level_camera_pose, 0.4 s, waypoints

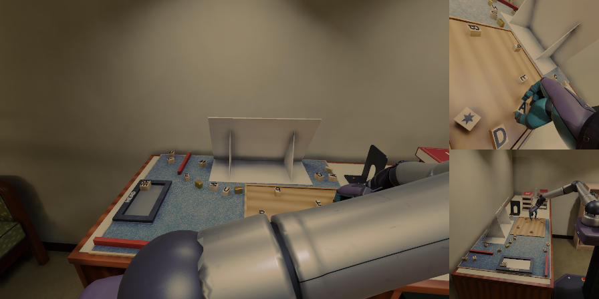R 377 509 556, 0 100 0, -43 0 90, 15, tips 15 25 125, 15 67 126, 7 43 74, -10 40 66, -22 39 59. Base. Camera 544, 0 44 90, 100 1 0
R594627389500600500457500590015t500500500i500500500m500500500r500500500l500500500 B500500500

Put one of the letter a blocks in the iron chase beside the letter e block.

R587615391500600500453500588000t501514497i502487497m500500495r500500495l502501495
